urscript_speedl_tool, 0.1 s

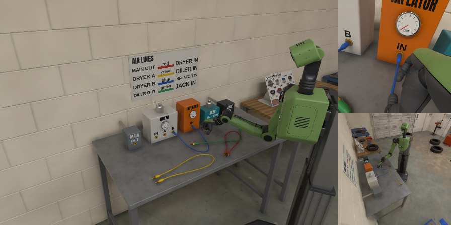R 245 926 1518, -39 92 -9, -42 -9 90, 15, tips 17 25 107, 17 68 108, 6 43 74, -10 41 66. Base. Camera 986, 0 45 89, 100 0 0

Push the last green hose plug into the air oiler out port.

speedl(in_tool([0.161, -0.088, 0.144, 0.23, 0.11, -0.36]), a=5)
rq_move(215)
set_thumb([0.000, 0.000, 0.000])
set_index([0.000, 0.000, 0.000])
set_middle([0.000, 0.000, 0.000])
set_ring([0.000, 0.000, 0.000])
set_base([0.000, 0.000, 0.00])
